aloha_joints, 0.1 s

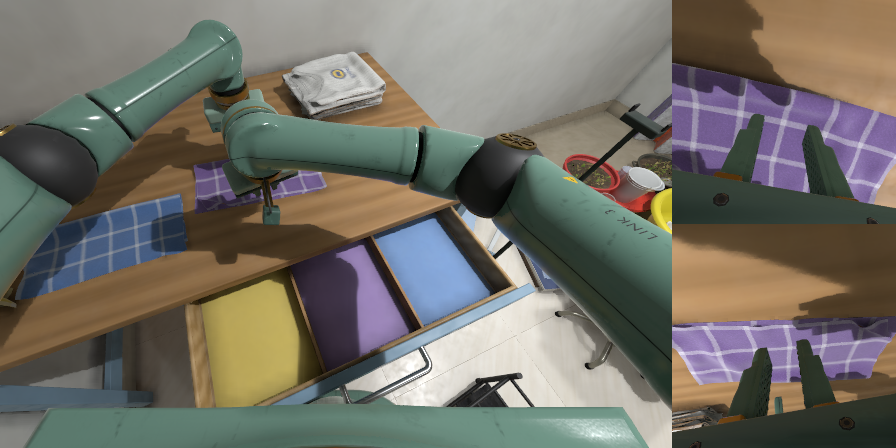R joints 84 -5 -85 80 77 -93 85, 528 141 860, 40 21 -89, -47 88 -1, 24. L joints 85 20 -70 55 102 -109 -96, 657 197 850, 6 2 -100, 29 -96 0, 36. Torso joints 255. Base. Head 0 57. Camera 172 0 1275, 54 0 -84, 0 -100 0
[1.484, 0.347, -1.229, 0.961, 1.773, -1.902, -1.677, 0.32, 1.463, -0.088, -1.491, 1.391, 1.347, -1.629, 1.486, 0.22, 0.255, 0.000, 0.000, 0.000, -0.002, 0.996]

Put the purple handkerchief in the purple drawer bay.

[1.481, 0.314, -1.225, 0.890, 1.766, -1.893, -1.735, 0.32, 1.455, -0.168, -1.500, 1.264, 1.274, -1.605, 1.553, 0.22, 0.255, 0.000, 0.000, 0.000, -0.002, 0.997]
